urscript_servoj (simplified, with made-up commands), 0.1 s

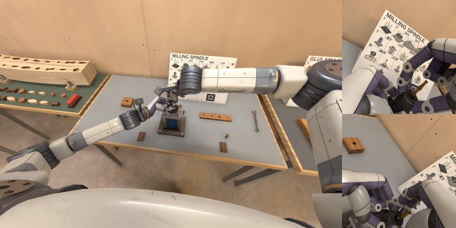R joints 93 20 -100 105 56 -63 68, 529 52 218, 0 1 -100, 88 47 1, 15, tips 16 34 123, 25 64 125, 6 64 125, -10 43 56, -23 42 51. L joints 28 48 -54 114 7 -19 124, 534 52 186, 19 -94 -29, -98 -20 0, 2, tips 16 -33 124, 17 -55 124, 6 -45 63, -10 -43 56, -22 -42 51. Torso joints 706. Camera 123 8 650, 61 8 -79, 13 -99 0
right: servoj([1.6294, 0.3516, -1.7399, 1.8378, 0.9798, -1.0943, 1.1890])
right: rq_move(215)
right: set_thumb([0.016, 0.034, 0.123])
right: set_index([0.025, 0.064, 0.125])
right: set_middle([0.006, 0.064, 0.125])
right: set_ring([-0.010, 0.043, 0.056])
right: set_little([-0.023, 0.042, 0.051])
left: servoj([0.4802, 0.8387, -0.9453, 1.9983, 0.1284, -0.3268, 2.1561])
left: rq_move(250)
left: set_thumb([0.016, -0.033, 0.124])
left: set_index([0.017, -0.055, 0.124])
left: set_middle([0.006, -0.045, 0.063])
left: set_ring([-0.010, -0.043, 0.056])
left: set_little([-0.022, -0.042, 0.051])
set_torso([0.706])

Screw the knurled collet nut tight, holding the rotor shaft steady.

right: servoj([1.6441, 0.2887, -1.7476, 1.8212, 0.9568, -1.2449, 1.4133])
right: rq_move(255)
right: set_thumb([0.020, 0.065, 0.109])
right: set_index([0.021, 0.046, 0.118])
right: set_middle([0.006, 0.048, 0.118])
right: set_ring([-0.010, 0.043, 0.055])
right: set_little([-0.021, 0.041, 0.052])
left: servoj([0.4810, 0.8526, -0.9378, 1.9970, 0.1350, -0.3213, 2.1624])
left: rq_move(255)
left: set_thumb([0.020, -0.068, 0.108])
left: set_index([0.022, -0.028, 0.109])
set_torso([0.704])
